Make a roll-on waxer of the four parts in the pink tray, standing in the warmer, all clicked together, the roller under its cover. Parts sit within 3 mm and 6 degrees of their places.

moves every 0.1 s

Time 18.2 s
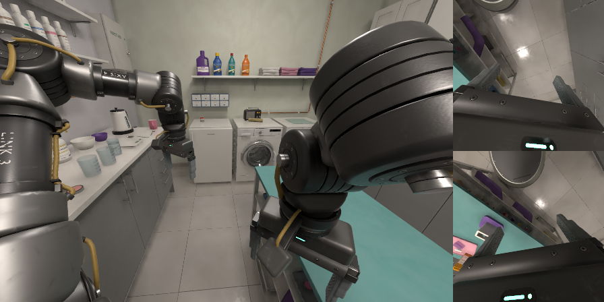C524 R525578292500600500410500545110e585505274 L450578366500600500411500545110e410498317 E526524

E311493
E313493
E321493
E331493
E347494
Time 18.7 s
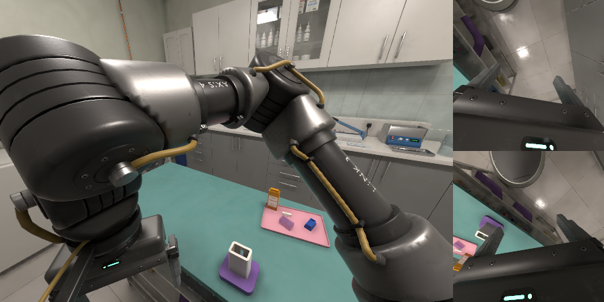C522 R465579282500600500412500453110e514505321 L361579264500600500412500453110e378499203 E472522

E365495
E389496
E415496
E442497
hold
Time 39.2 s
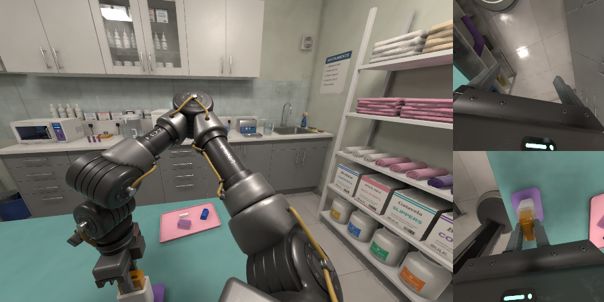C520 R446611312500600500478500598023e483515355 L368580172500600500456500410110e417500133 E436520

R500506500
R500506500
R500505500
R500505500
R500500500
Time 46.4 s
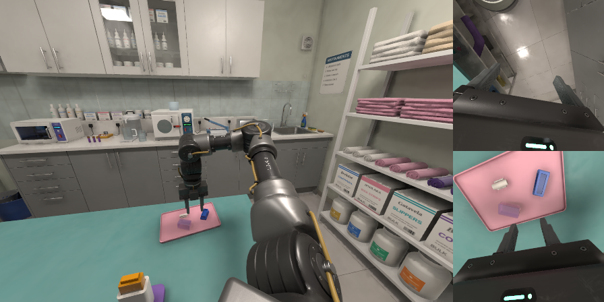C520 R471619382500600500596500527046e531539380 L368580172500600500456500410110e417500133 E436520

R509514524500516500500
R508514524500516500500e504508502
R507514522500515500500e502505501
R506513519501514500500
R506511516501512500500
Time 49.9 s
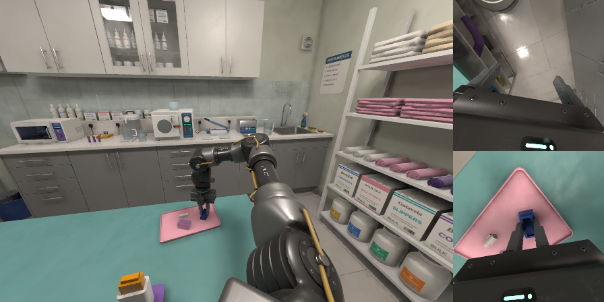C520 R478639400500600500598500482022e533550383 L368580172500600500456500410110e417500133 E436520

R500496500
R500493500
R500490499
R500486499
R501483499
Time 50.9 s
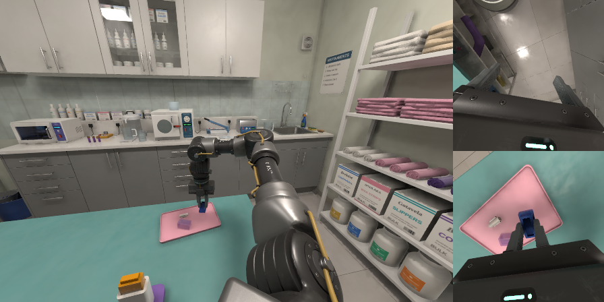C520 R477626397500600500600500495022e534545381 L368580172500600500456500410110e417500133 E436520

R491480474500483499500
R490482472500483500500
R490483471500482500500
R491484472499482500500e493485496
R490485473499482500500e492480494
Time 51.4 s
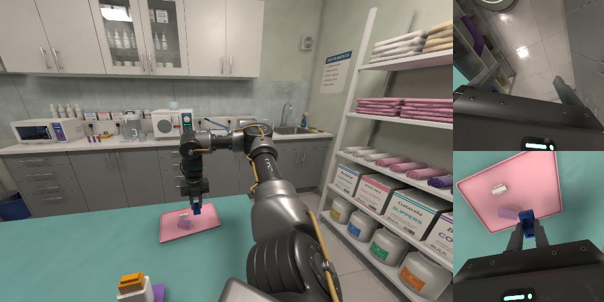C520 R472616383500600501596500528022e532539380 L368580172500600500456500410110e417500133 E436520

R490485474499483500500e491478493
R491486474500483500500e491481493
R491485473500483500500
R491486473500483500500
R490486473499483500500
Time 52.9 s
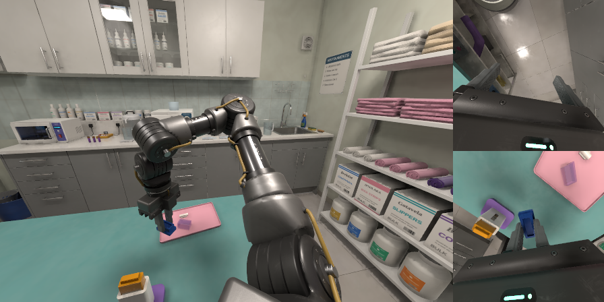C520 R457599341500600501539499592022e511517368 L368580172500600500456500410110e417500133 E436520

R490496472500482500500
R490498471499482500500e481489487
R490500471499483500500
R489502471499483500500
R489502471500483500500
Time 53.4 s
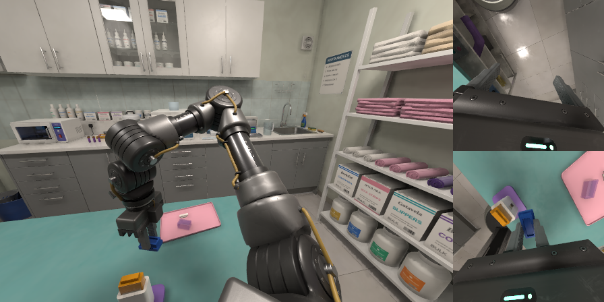C520 R452599327500600500509500600022e500512362 L368580172500600500456500410110e417500133 E436520

R490503474500484500500
R491504476500486500500
R493504479499488500500
R494504482500489501500
R495503486500492501500
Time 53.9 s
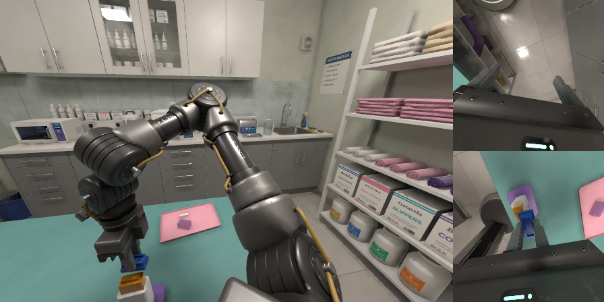C520 R447601316500600500485500599022e491511356 L368580172500600500456500410110e417500133 E436520

R496503489500494500500
R497502492499496500500
R498501495499497500500
hold
hold
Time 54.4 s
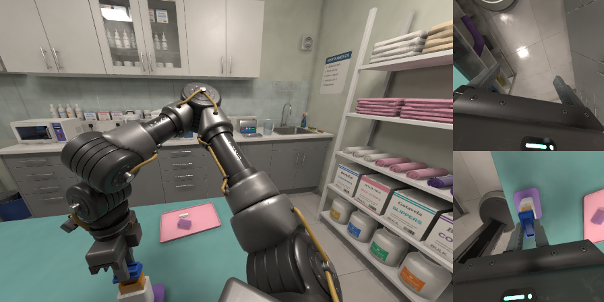C520 R446601312500600500478500598022e487511355 L368580172500600500456500410110e417500133 E436520

hold
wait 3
R501501500
R501502500
R501503499
R501503499
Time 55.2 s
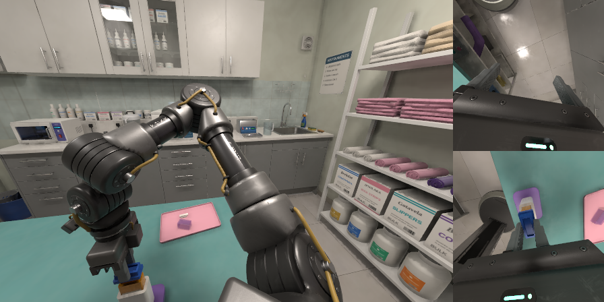C520 R446602312500600500478500598022e487512355 L368580172500600500456500410110e417500133 E436520

R501503500
R501504500
R500504500
R500504500
R500504500
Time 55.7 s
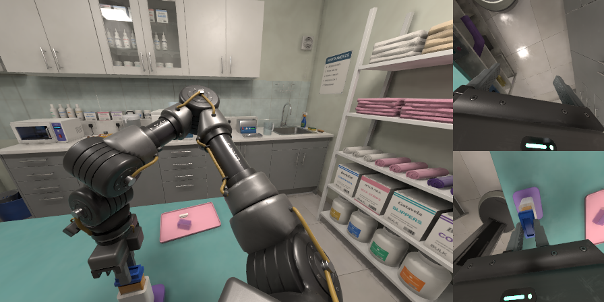C520 R446604312500600500479500598022e486513355 L368580172500600500456500410110e417500133 E436520

R500504500
R500505500
R500500500
hold
hold
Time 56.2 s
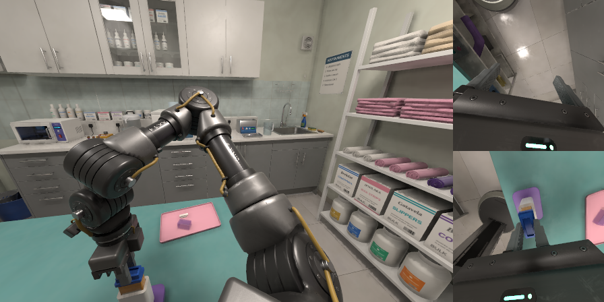C520 R446605312500600500479500598022e486513355 L368580172500600500456500410110e417500133 E436520

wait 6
R500500500
R500501500
R500502500
R500503500
R500504500
R500505500
R500506500
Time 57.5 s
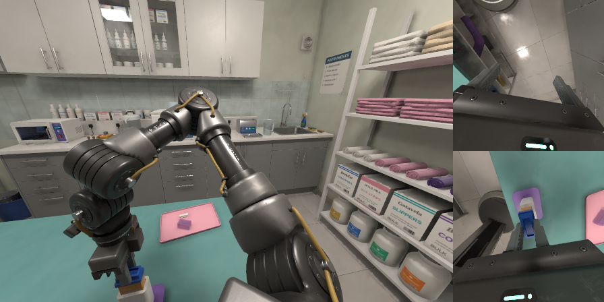C520 R446605312499600500479500598022e485513355 L367580173500600500456500410110e417500133 E436520

R501507500
R501508500
R500508500
R500509500
R501508500
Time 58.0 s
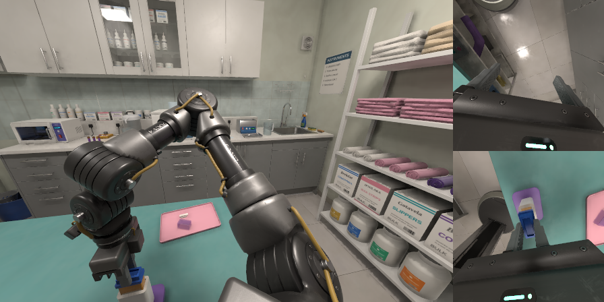C520 R446606312499600500479500598022e485514356 L367580173500600500456500410110e417500133 E436520

R501508500
hold
R501509500
R501510500
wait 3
R501509500
R501508500
R500506500
R500504500
R500502500
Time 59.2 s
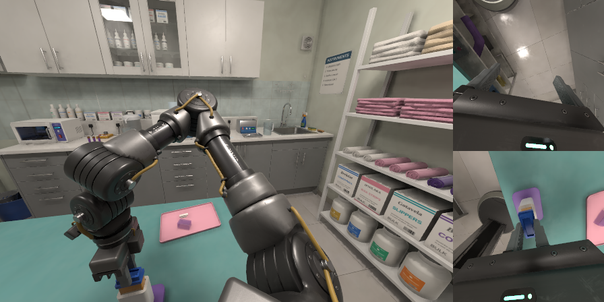C520 R446606312499600500479500598022e485514356 L367580173500600500456500410110e417500133 E436520

R501500500
R501499500
R501497500
R500497500
hold
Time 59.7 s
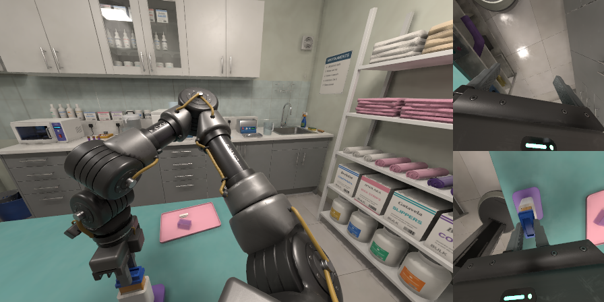C520 R446605312500600500479500598022e486514356 L368580172500600500456500410110e417500133 E436520

hold
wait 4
R500501500
hold
R500502500
hold
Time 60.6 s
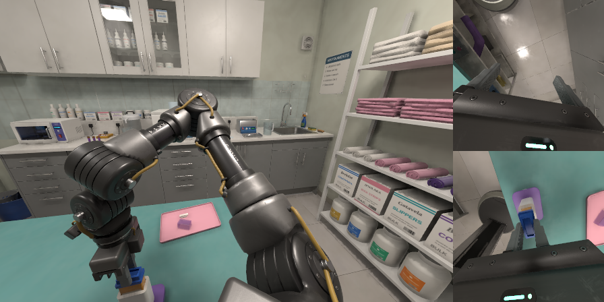C520 R446606312500600500479500598022e485514356 L368580172500600500456500410110e417500133 E436520

R501501500
hold
hold
R500500500501500500515
R500500500501500500514
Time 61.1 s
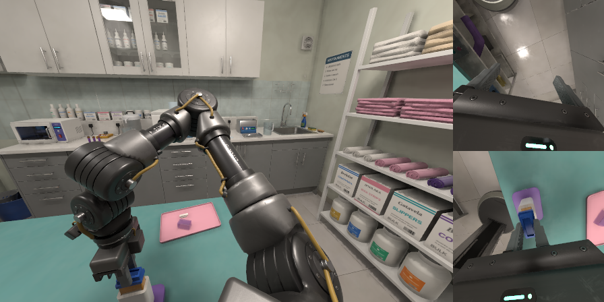C520 R446606312499600500479499598022e485514356 L368580172500600500456500410110e417500133 E436520

hold
hold
hold
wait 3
R500497500
R501492500
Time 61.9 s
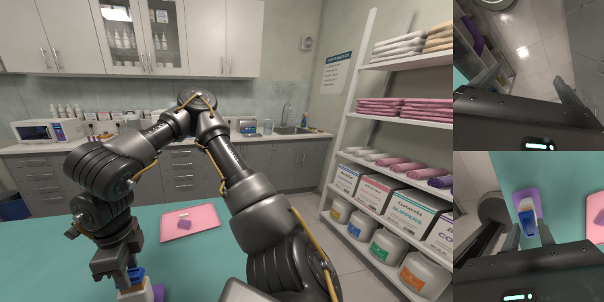C520 R446605312499600501479499598036e485514355 L368580172500600500456500410110e417500133 E436520

R501486500
R500483501
R500486507500499500500
R501493516499499500497
R503498532499499499500e521503514
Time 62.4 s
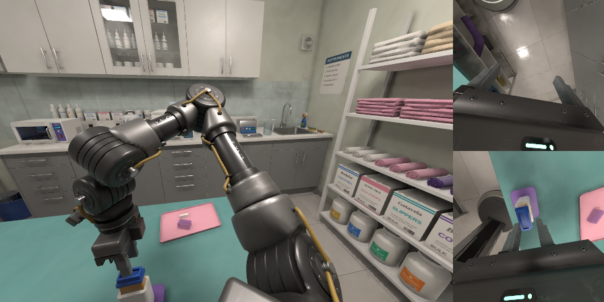C520 R447600315499600500478500597032e490511357 L368580173500600500456500410110e417500133 E436520

R504500545500499500500
R504499552501498500500
R504500550500498500497
R503502547500498500500
R503505545
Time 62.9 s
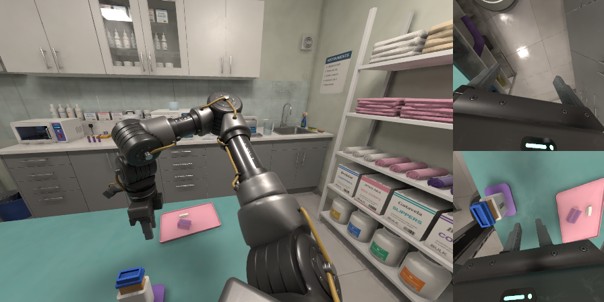C520 R448600337500600499475501597030e502516366 L368580172500600500456500410110e417500133 E436520

R504509544501499500500e515510511
R504511544501499500500
R504513543501498500500
R503515544501498500496
R503518543
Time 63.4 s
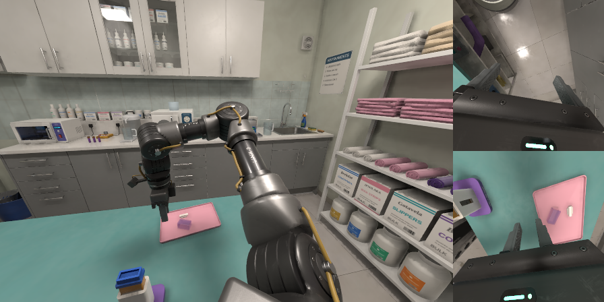C520 R450606362500600500472500596028e509523371 L368580172500600500456500410110e417500133 E436520

R503520542501499500495
R504520540500498500500
R504521540e503512506
R503523538501498500500
R502524536
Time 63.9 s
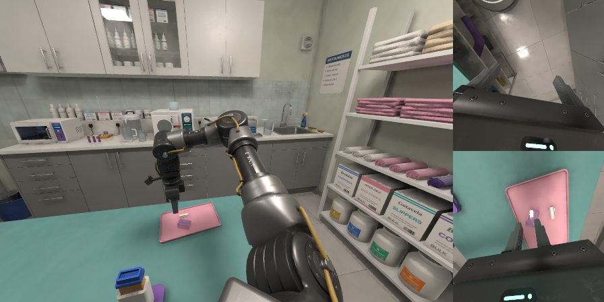C520 R452617381500600500469500595025e511530375 L368580172500600500456500410110e417500133 E436520

R502525533501498500500
R502525531e499523508
R503528527
R503529523500499501500
R501526518e497522506
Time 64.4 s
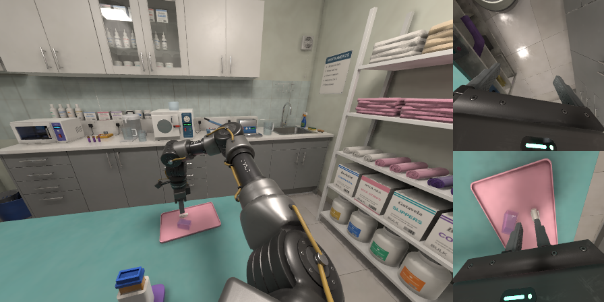C520 R453629394500600500468500595025e509540378 L368580172500600500456500410110e417500133 E436520

R501521513e497520505
R500515508501499500500
R500509505
R500504502
hold
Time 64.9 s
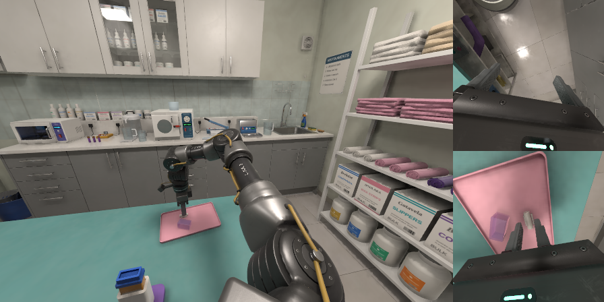C520 R453636398500600500466500594025e508545380 L368580172500600500456500410110e417500133 E436520

hold
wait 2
R500501500500500500496
R500502500500501500493
R499503500
R499503500500500500495
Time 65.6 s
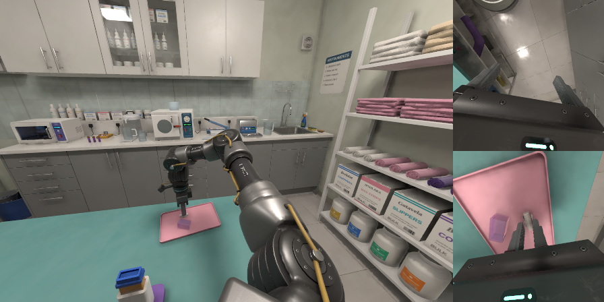C520 R453637398500600500467500594018e508546380 L368580172500600500456500410110e417500133 E436520

R499504499
R499503499
R499502500
hold
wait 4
R500501499
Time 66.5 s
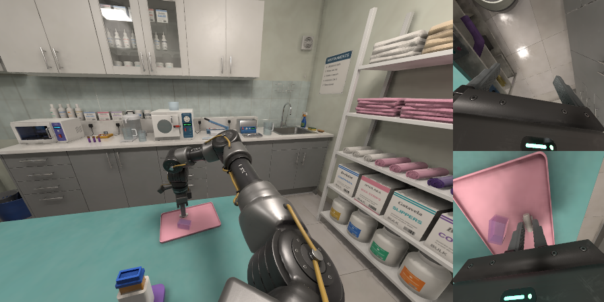C520 R453638398500600500467500594017e507547380 L368580172500600500456500410110e417500133 E436520

R500502499
R500503500
R500503500
R500502500e500505501
R500502500e501508502
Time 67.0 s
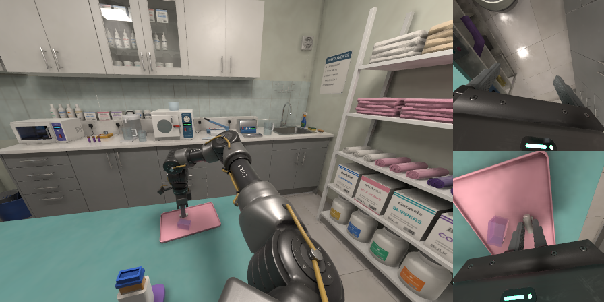C520 R453639398500600500467500594017e507548380 L368580172500600500456500410110e417500133 E436520

R500502500
R500503500
R500503500
hold
R500502500
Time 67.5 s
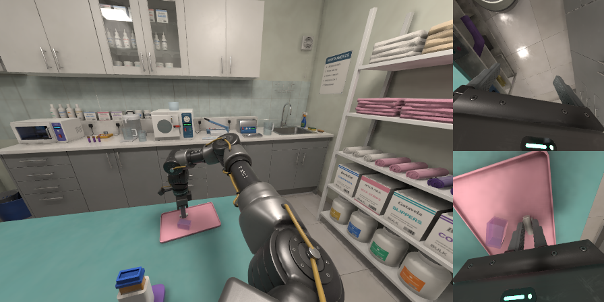C520 R453641398500600500467500594017e507550380 L368580172500600500456500410110e417500133 E436520

hold
R500500500
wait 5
R500500500500500500482
hold
hold
hold
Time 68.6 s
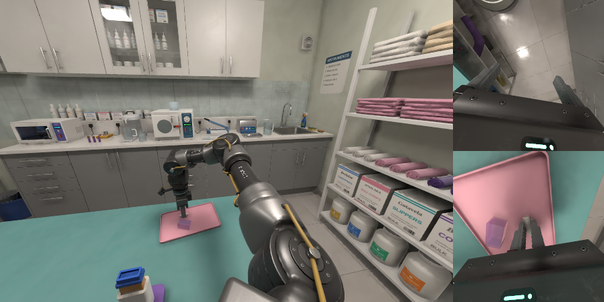C520 R453641398500600500467500594011e507550380 L368580172500600500456500410110e417500133 E436520

hold
hold
R500497500
R500494500
R500488500
R501482500
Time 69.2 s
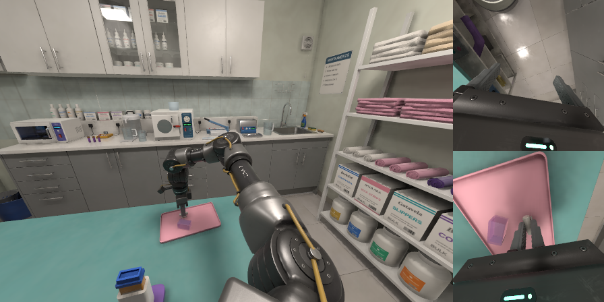C520 R453638398500600500467500594011e508549380 L368580172500600500456500410110e417500133 E436520

R501476499500501500500
R500472496
R499469488
R498468480500501499500
R497469471e503477494
